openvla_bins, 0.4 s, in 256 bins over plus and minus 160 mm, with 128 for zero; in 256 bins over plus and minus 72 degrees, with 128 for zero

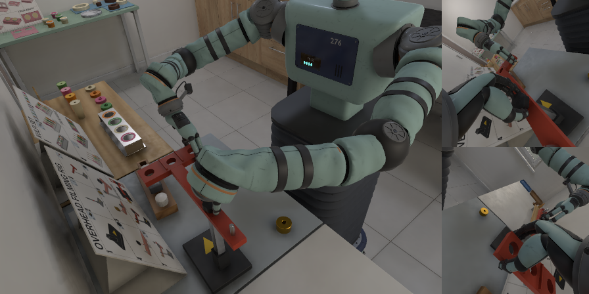R -75 12 823, 9 76 64, 55 50 -67, 51, tips 13 8 105, 19 71 106, 5 71 105. L -20 116 646, 9 76 64, 44 55 -71, 33, tips 12 -17 104, 21 -62 105, 4 -62 105. Base. Camera 761, -9 -76 -64

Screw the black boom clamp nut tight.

129 128 128 128 128 128 113 127 128 127 128 128 128 128 128 128 129 128 127 122 76 83 144 129 134 128 128 122 128 129 122 128 128 128 128
